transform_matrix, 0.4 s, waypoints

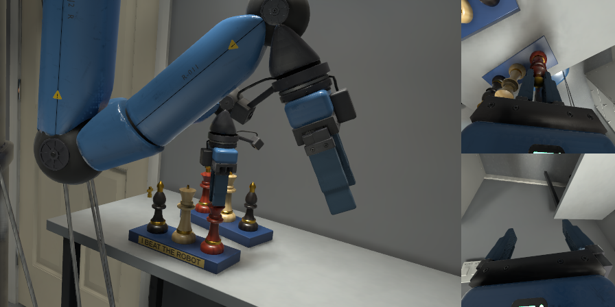R 375 -358 328, 41 -20 -89, 49 87 3, 94. L 355 141 157, 0 0 -100, 1 -100 0, 21. Base. Camera 86 -852 467, 27 94 -19, 96 -26 10
right matrix: -0.768 0.490 0.413 0.375 0.448 0.871 -0.200 -0.358 -0.458 0.032 -0.888 0.328; gripper: 0.094
left matrix: 1.000 0.007 0.000 0.355 0.007 -1.000 0.004 0.141 0.000 -0.004 -1.000 0.157; gripper: 0.021
base: 0.000 0.000 0.000

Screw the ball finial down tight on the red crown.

right matrix: -0.768 0.490 0.413 0.375 0.448 0.871 -0.200 -0.358 -0.458 0.031 -0.889 0.328
left matrix: 1.000 -0.020 0.000 0.355 -0.020 -1.000 0.004 0.141 0.000 -0.004 -1.000 0.155; gripper: 0.034
